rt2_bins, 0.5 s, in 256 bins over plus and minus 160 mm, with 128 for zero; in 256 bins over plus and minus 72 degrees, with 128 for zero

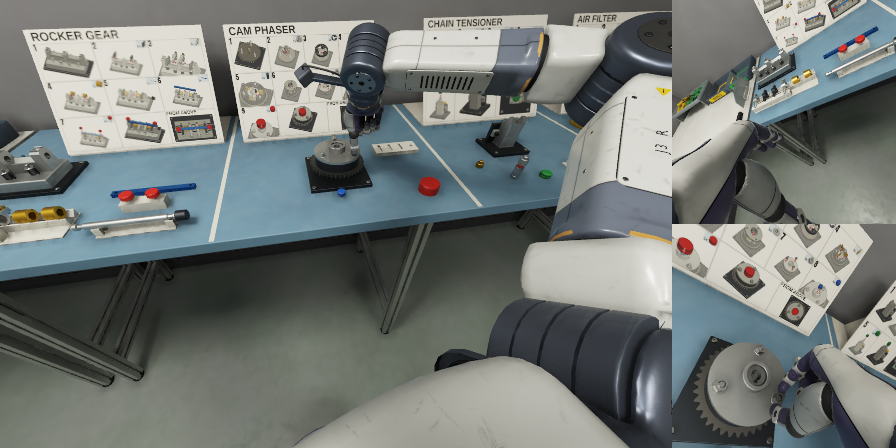R 566 -354 84, -1 0 -100, 79 -61 -1, 6, tips 15 31 124, 15 62 125, 7 42 68, -10 40 61, -22 40 54. L 399 400 164, 0 0 -100, -100 0 0, 96, tips 15 12 123, 21 -106 124, 4 -106 125, -13 -107 122, -28 -104 102. Base. Head -31 46. Camera 119 -41 384, 60 -35 -72, -51 -86 0

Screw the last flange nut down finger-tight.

0 128 129 128 128 128 221 234 128 128 128 128 128 128 127 129 132 128 128 130 128 128 129 128 128 128 128 128 128 0 128 128 128 128 128 128 128 128 128 128 128 128 128 128 128 128 128 128 128 128
